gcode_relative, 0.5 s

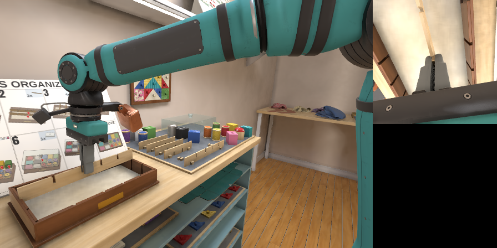R 717 -7 914, 2 4 -100, 93 -37 0, 3. Camera 365 355 1136, 27 -94 -22, -96 -28 4

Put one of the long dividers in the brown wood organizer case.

G91 G1 X-0.2 Y0.1 Z-1.9 A0.5 B-0.2 C0.1 S0.3
